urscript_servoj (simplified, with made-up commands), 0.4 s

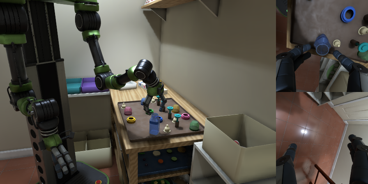R joints 14 -12 117 0 -103 0, 471 -321 855, 66 -17 -73, 71 -18 68, 126, tips 0 -75 146, 12 74 147, -12 74 147. L joints -14 18 99 -38 -99 -122, 583 167 940, 0 0 -100, 54 84 0, 55, tips 0 37 145, 12 -36 147, -12 -35 146. Torso joints 644. Base. Camera 994 -642 1350, -51 80 -32, 84 54 0
right: servoj([0.2484, -0.2031, 2.0487, -0.0018, -1.7944, 0.0041])
right: rq_move(0)
right: set_thumb([0.000, -0.075, 0.146])
right: set_index([0.012, 0.074, 0.147])
right: set_middle([-0.012, 0.074, 0.147])
left: servoj([-0.2383, 0.3221, 1.7213, -0.6613, -1.7327, -2.1207])
left: rq_move(143)
left: set_thumb([0.000, 0.037, 0.145])
left: set_index([0.012, -0.036, 0.147])
left: set_middle([-0.012, -0.035, 0.146])
set_torso([0.644])
set_base([0.000, 0.000, 0.0000])

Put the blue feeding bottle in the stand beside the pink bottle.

left: servoj([-0.2314, 0.3052, 1.6789, -0.6540, -1.6816, -2.0889])
left: set_thumb([0.000, 0.038, 0.145])
set_base([0.000, 0.000, -0.0005])
